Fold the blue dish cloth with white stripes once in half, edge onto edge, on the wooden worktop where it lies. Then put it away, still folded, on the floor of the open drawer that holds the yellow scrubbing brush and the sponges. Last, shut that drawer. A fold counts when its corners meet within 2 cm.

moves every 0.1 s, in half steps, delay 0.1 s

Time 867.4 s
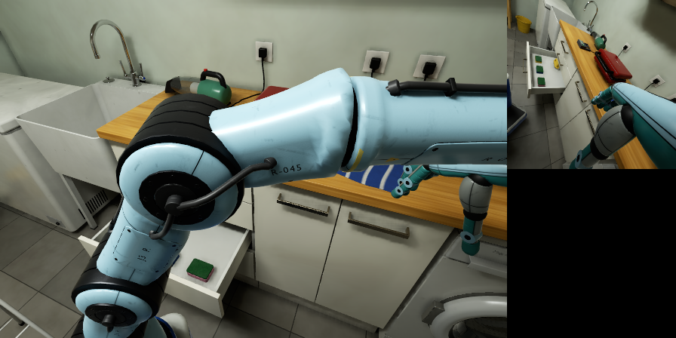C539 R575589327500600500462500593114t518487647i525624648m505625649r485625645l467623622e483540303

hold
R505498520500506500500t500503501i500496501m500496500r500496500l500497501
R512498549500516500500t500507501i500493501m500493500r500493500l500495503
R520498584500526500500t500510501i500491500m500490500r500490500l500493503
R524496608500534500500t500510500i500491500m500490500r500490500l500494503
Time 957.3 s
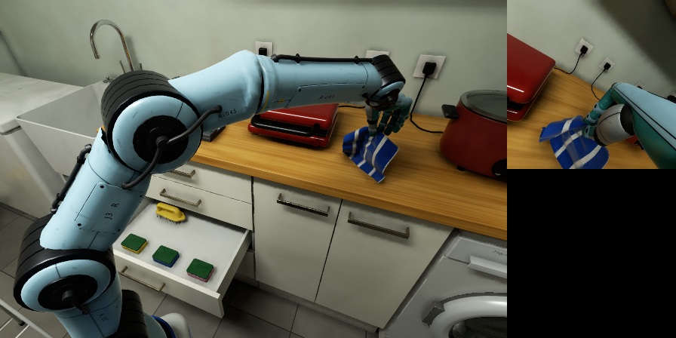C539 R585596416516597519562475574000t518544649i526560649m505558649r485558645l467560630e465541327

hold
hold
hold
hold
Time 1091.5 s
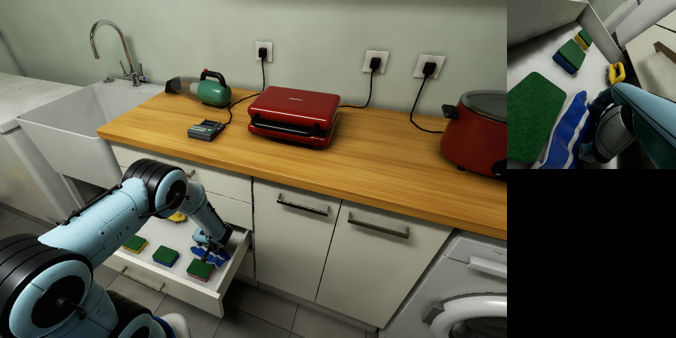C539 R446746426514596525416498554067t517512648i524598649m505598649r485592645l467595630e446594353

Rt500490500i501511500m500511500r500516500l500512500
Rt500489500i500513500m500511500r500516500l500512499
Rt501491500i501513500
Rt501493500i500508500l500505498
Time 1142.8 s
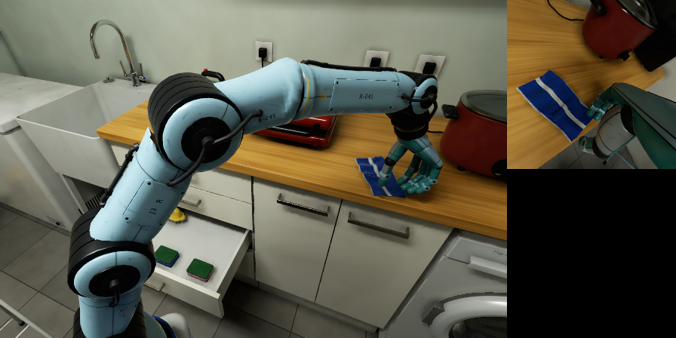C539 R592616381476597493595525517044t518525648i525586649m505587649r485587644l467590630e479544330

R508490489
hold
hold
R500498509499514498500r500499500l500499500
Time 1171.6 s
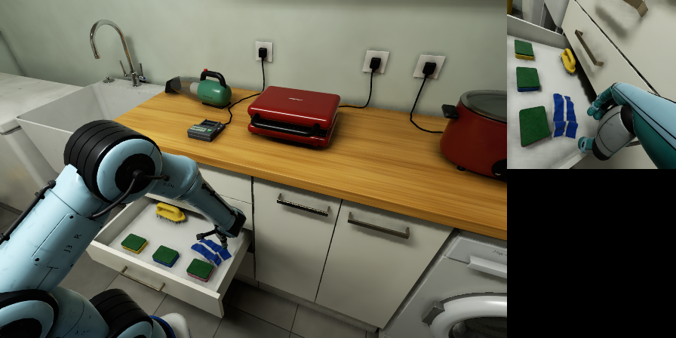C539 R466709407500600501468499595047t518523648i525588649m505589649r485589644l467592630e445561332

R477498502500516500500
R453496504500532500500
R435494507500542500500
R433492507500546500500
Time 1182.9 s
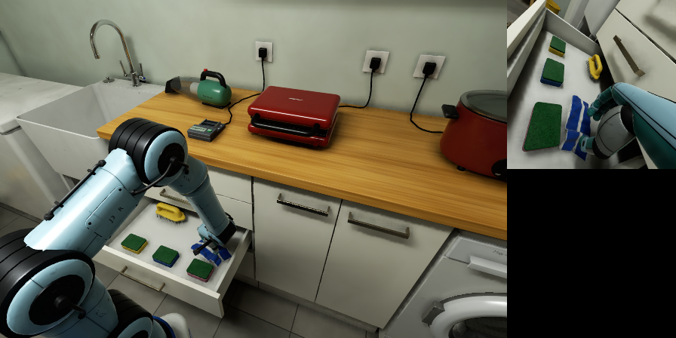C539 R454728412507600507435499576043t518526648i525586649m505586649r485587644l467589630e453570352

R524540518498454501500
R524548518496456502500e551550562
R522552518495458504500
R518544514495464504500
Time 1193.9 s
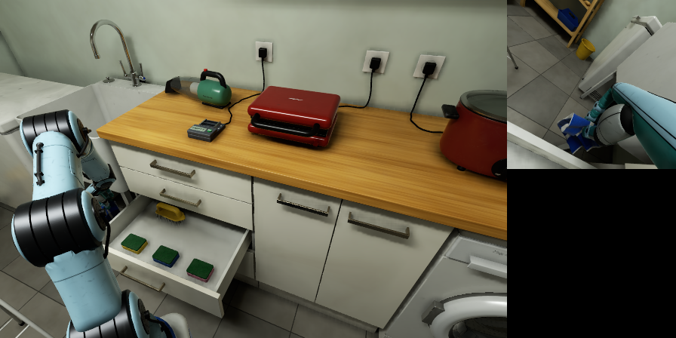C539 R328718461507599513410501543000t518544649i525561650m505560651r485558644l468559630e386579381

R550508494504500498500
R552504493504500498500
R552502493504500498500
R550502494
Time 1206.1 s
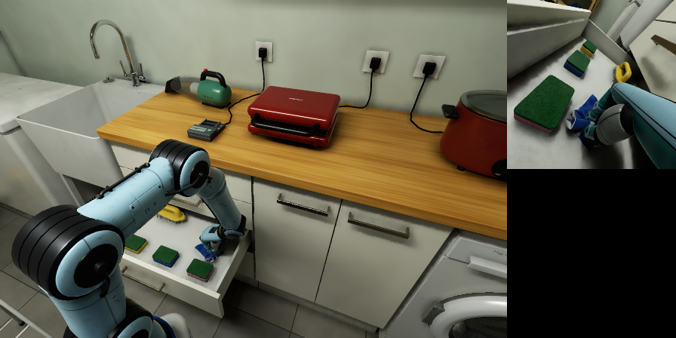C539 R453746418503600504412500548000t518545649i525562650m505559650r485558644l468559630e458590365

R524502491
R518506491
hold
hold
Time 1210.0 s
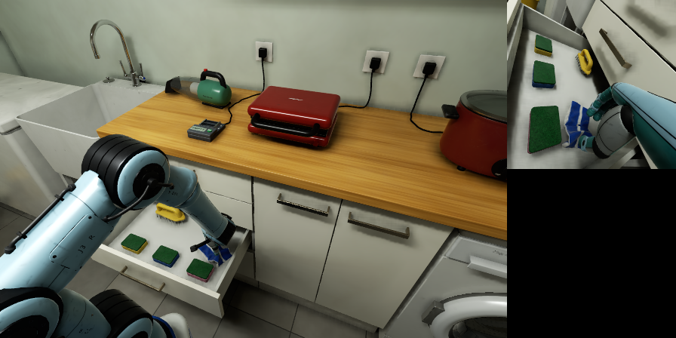C539 R455723408503600502461499592042t518526648i525586649m505586649r485586644l467588630e442570335

R484488490496544506500
R486488489495540504500
R490492494497528504500
R494496496
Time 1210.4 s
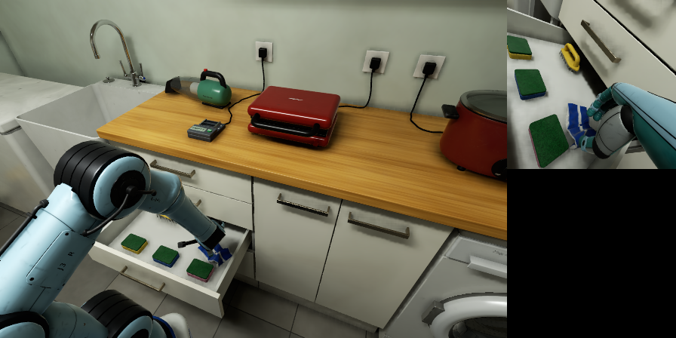C539 R452721407500600500485500599042t518526648i525586649m505586649r485586644l467588630e436569329

hold
hold
R500500500
hold
R507500501506504499500
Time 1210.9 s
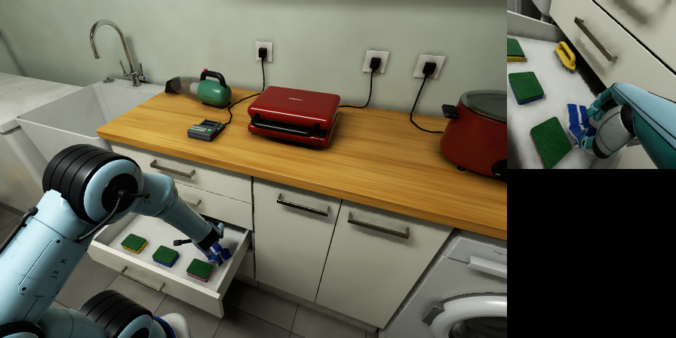C539 R451721406499600500489500599042t518526648i525586649m505586649r485586644l467588630e436569329

R522500505520508500500e492526468
R536500505530514499500e493538461
R545502506536516501500e502540471
R547502506538518500500e511534490
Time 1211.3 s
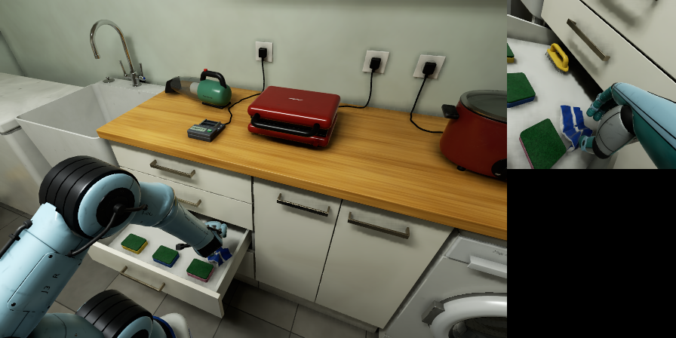C539 R456721408499599514495486599042t518526648i525586649m505586649r485586644l467588630e435574324

R548502508538518500500e525528510
R548502508538518500500e534524526
R545502507537518498500e542526533
R537502504530516499500e537522531
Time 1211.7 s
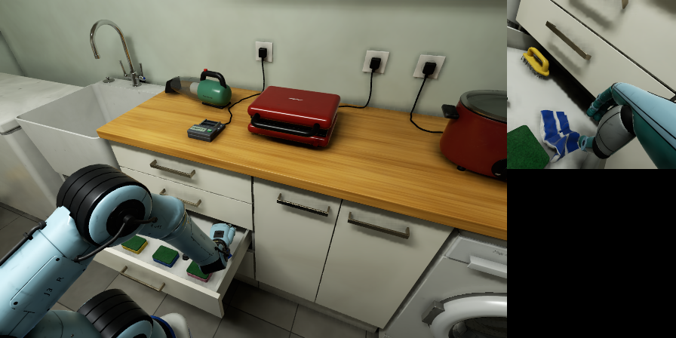C539 R464721410501594535505465594042t518526648i525586649m505586649r485586644l467588630e440578327

R523502502
hold
hold
hold
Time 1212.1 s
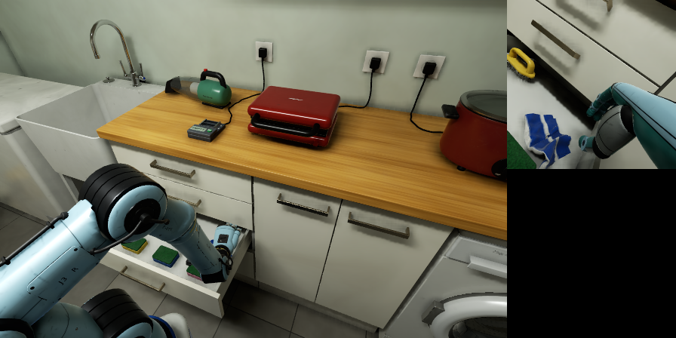C539 R467721411503591542509458590042t518526648i525586649m505586649r485586644l467588630e443580329

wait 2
R491504500492488493500e509490514
R483506501487476486500e517478527
R475510503481466483500e523470540
R473510504479464483500e522470543
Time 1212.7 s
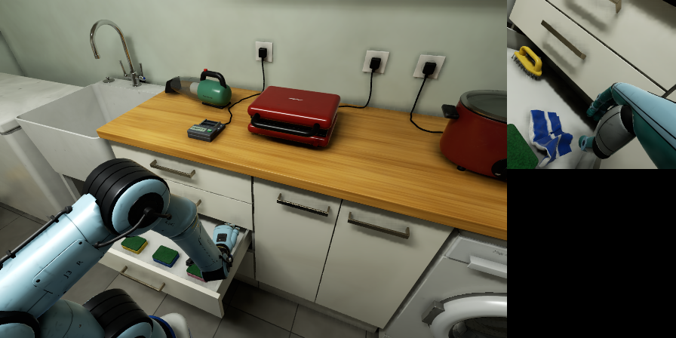C539 R465722411505593537497463593042t518526648i525586649m505586649r485586644l467588630e446577333

R472512502479462483500e514474535
R473510504478464482500e506478526
R472510502478464482500
R471510505480464481500
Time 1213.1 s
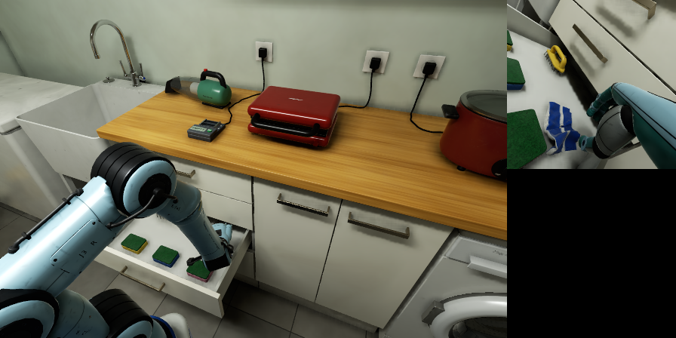C539 R460724411509596526473477593042t518526648i525586649m505586649r485586644l467588630e447573338

R473512504481464483500
R474512506483464482500
R478514510490466478500
R481514516497468475500
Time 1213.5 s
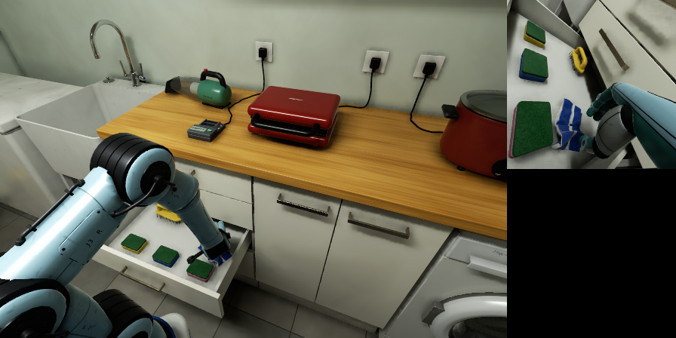C539 R456726412516597519452491587042t518526648i525586649m505586649r485586644l467588630e446571342

R483514519501470475500
R485516520503472474500
R485516520506472475500
R486516522506472475500
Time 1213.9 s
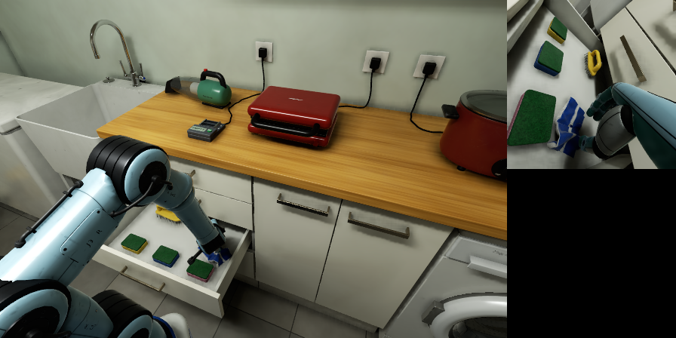C539 R454729415527593524436499577042t518526648i525586649m505586649r485586644l467588630e442574342

R485516520506470475500e488516512
R487516519505472473500e493512523
R488518521505472473500e496510529
R491520524506474475500e497514530
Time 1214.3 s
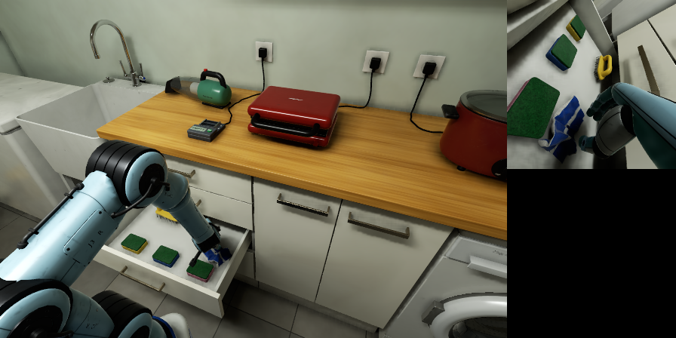C539 R452731419537587532425508565042t518526648i525586649m505586649r485586644l467588630e441577345

R498522528508478479500e502520532
R505526529509482481500e508524536
R510526531509484482500e511526537
R512528530510486484500e509530533
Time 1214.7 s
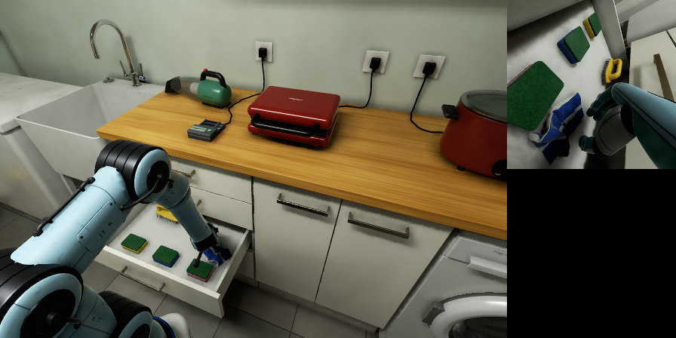C539 R453735425543581540419515556042t518526648i525586649m505586649r485586644l467588630e441580351

R514526529510488484500e510530531
R513526527509490487500e511528532
R509516520506494490500e507518525
hold
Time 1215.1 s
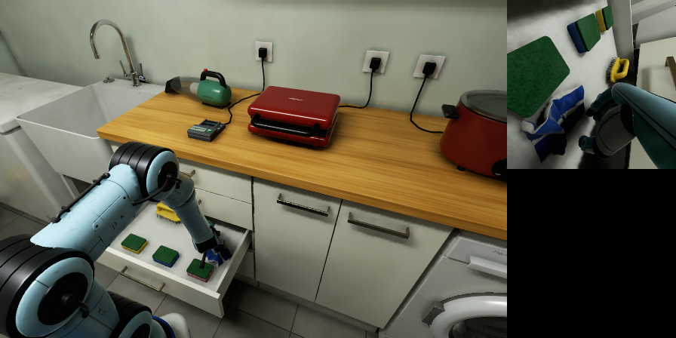C539 R455739430546575547417519552042t518526648i525586649m505586649r485586644l467588630e443585357

hold
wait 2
R507506501
R516510501
R521516503
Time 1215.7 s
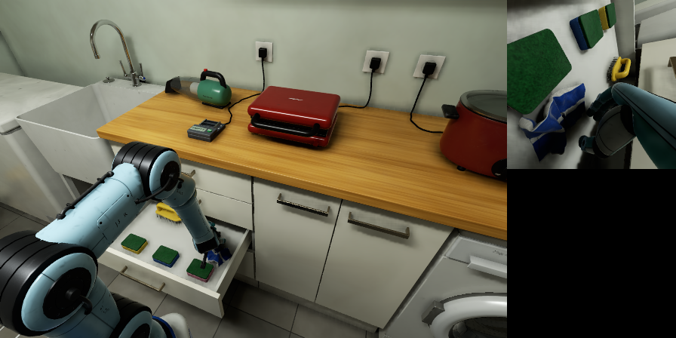C539 R456740430547574548417519552042t518526648i525586649m505586649r485586644l467588630e444586358

R521518503
R517518503
R512518501
hold
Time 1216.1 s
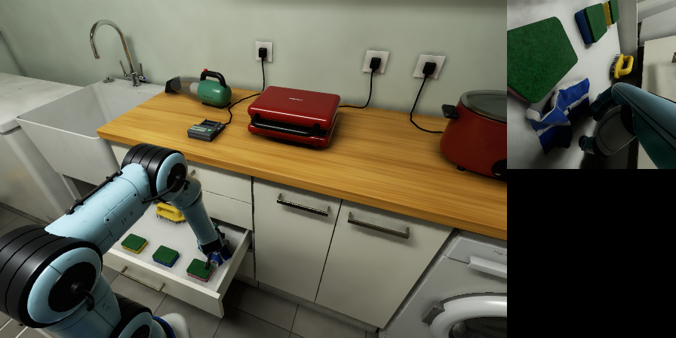C539 R459743431547575548417519552042t518526648i525586649m505586649r485586644l467588630e447589360

hold
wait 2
R500502500
hold
R500504500
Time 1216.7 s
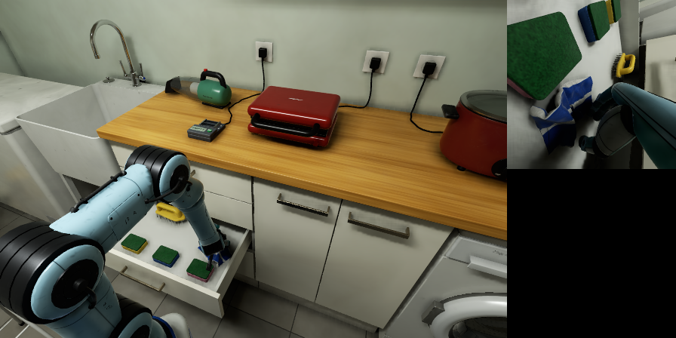C539 R460744431547575548417519552042t518526648i525586649m505586649r485586644l467588630e447589360

hold
R496504502500498500500
R490504507500496500500
R484504512500494500500
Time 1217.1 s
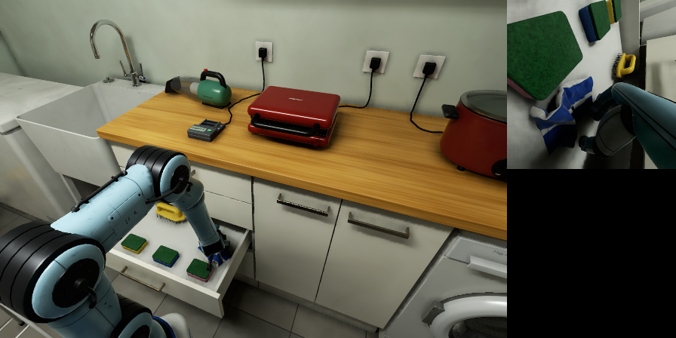C539 R459745431546574548416519551041t518526648i525583649m505586649r485586644l467588630e447590360

R481502516500494500500
R479502517500492500500i500504500
R479502517500492500500
R479502517500492500500
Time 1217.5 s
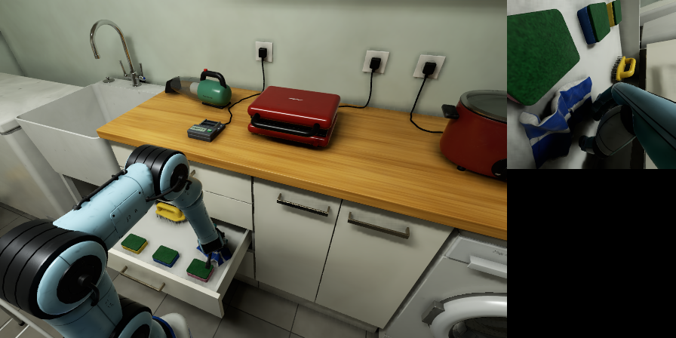C539 R456745434544574550414519547041t518526648i524584648m505586649r485586644l467588630e446590362

R478502515500492500500i501504501
R477502513500490500500i501504501
R476502511500490500500
R476504511500490500500
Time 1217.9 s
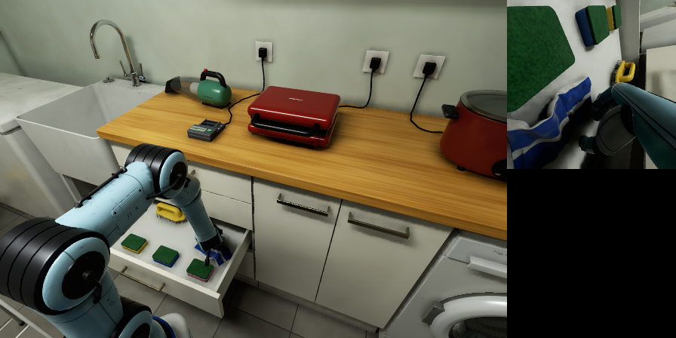C539 R452745437542574553412519543041t518526648i525584649m505586649r485586644l467588630e445590364

R475504512500490500500i501505501
R474504510500488500500
R475502507500488500500
R475502507500488500500i501506501
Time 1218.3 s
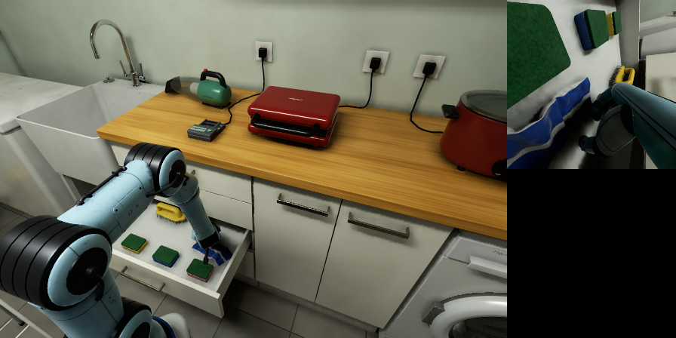C539 R448745439538574555409519537041t518526648i525584649m505586649r485586644l467588630e444591365

R474504506500490500500
R474504506498490501500
R473504504498488501500
R473504504498488501500i501506501
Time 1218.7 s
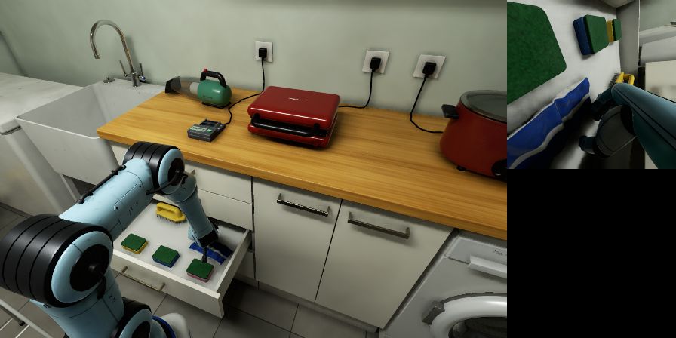C539 R443745440534574557407519532041t518526648i525585649m505586649r485586644l467588630e442591367

R473504504500488500500
R473504504500490500500
R473504504500490500500
R478504501499492498500
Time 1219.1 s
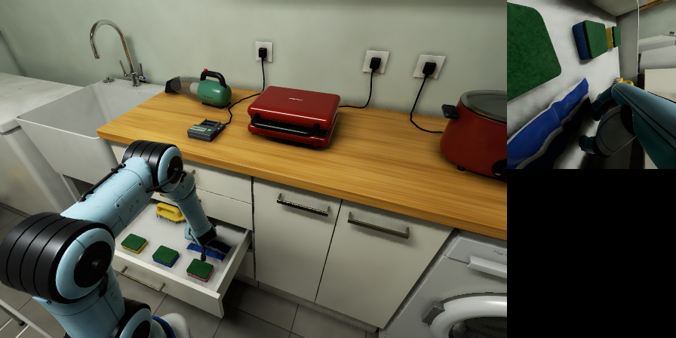C539 R438745441531574560405519526042t518526648i525586649m505586649r485586644l467588630e441591368

R487504501i502505501
hold
R497504499
hold
Ri501506501
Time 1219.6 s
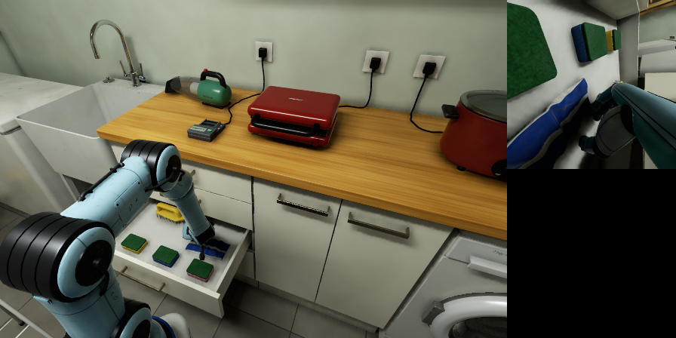C539 R437744441530574560405519524041t518526648i526585649m505586649r485586644l467588630e440591369

R499504498
R498496496498498501500
R496486495i500507501
R490478494500502500500
R483470492500508500500i499499500
R479470488500510500500i499495499
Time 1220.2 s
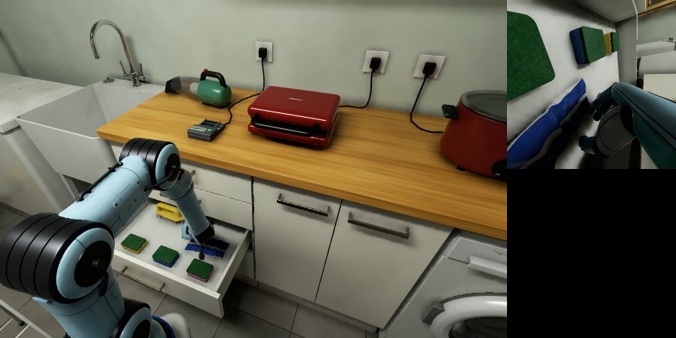C539 R436742440530574560405519524045t518526648i526592650m505586649r485586644l467588630e439588367

R478474486500510500500i500495499
R485482492
hold
Ri500499500
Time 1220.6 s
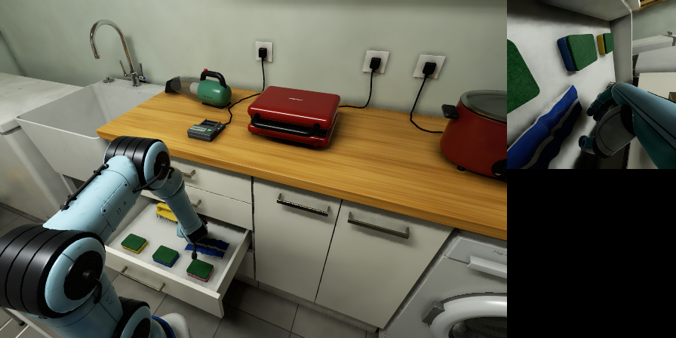C539 R433738439533574558406519528042t518526648i525586649m505586649r485586644l467588630e436585363

hold
hold
R499488487495510509500
R500474476492520515500
R500464467489526523500
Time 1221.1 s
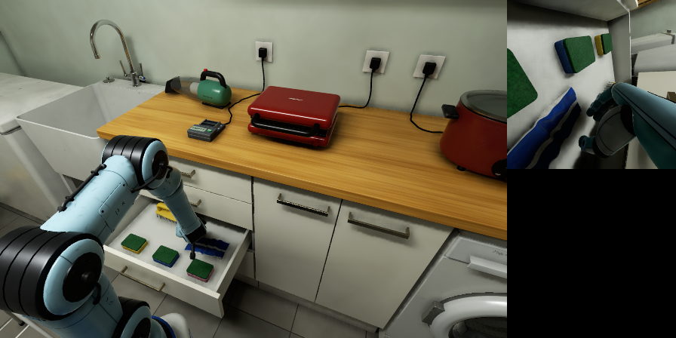C539 R432736437532577555407516533042t518526648i525586649m505586649r485586644l467588630e436582362

R503460463490530525500
R508464461490532527500
R520464462492534526500
R528470460494534525500
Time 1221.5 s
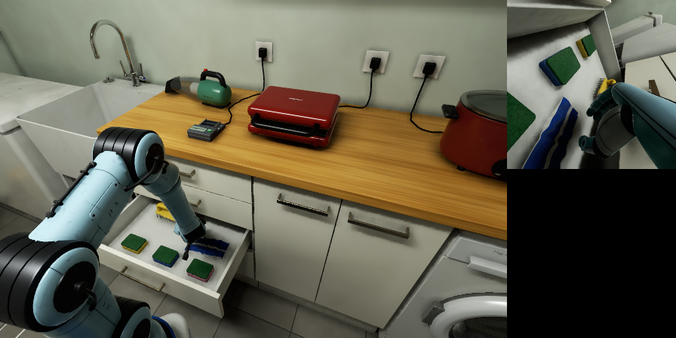C539 R433730430529584545413504549042t518526648i525586649m505586649r485586644l467588630e437575358

R535470461497536526500
R537472461499536525500
R539472462499536525500
R539472462498536523500
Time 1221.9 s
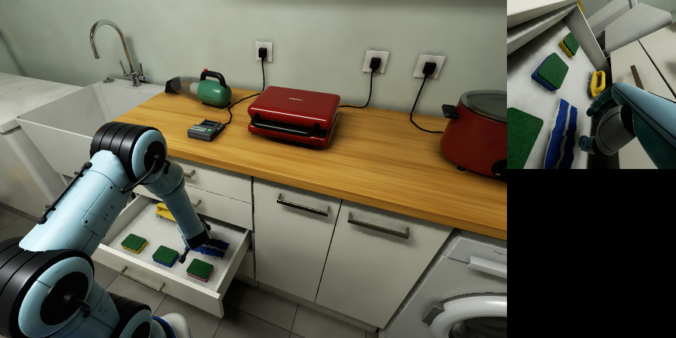C539 R439725423524589538425492566042t518526648i525586649m505586649r485586644l467588630e440571353

R536476463498534523500
R524484476499524516500
hold
hold
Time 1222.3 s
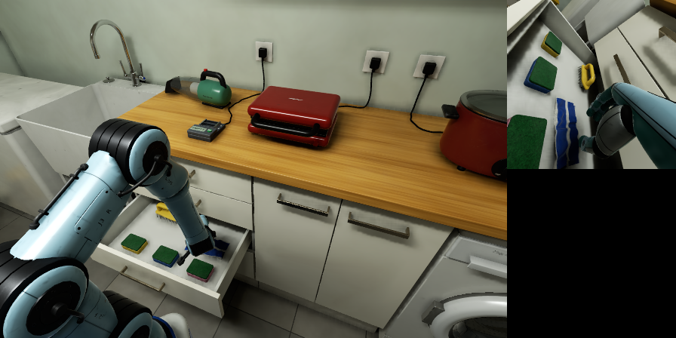C539 R444722418520592534438485577042t518526648i525586649m505586649r485586644l467588630e443568349

hold
R471488496498512505500t500502500i500498500m500499500r500499500l500498500
R443476492497526512500t500505500i500495500m500495500r500495500l500495500
R420466489497538517500i500495500m500492500r500492500l500495500
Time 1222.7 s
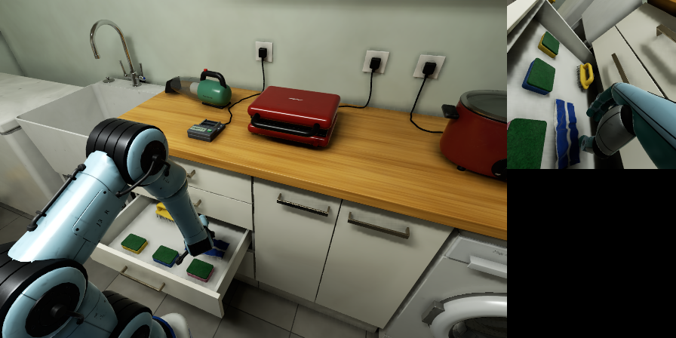C539 R440721417519593532443484581038t518528648i525583649m505584649r485584644l467586630e439566347

R413464488498542519500t500505500i500495500m500496500r500496500l500495500
R410464487498542519500t500504500i500495500m500496500r500495500l500495500
R410466487499542521500t500504500i500496500m500497500
R410466487497542521500t500502500i500499500m500499500
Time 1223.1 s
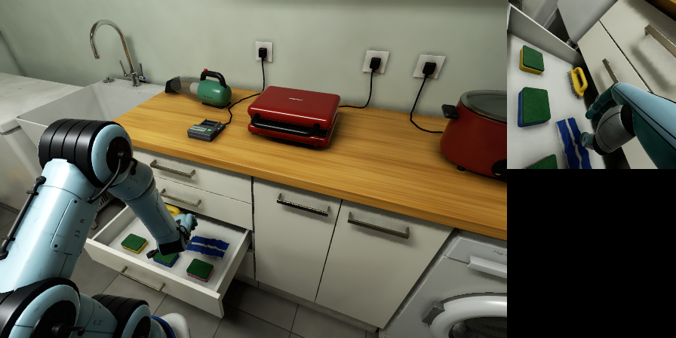C539 R425715415516595526468480593026t518534648i525577649m505577649r485577644l467580630e427562339

R410466487497542521500t500507498i500496499m500498499
R410464487497542521500t499500500i500499500m500501500
R410464487497542521500t500504499i500497499m500499500
R410464487497542521500t501508498i499496499m500498500
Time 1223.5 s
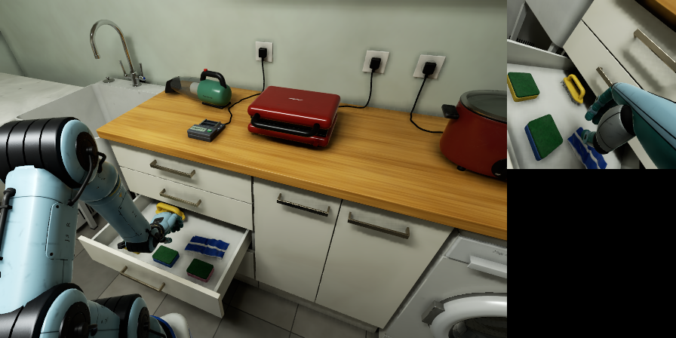C539 R409709413510597521495479598021t518537647i525574649m505577649r485576644l467579630e418557333

R407466486498542519500t500498500i500501500m500501500
R398474480502536514500t500500501i500500501m500501500
R388486473508528507500t499495502i500503501m500500501
R381496468514522502500
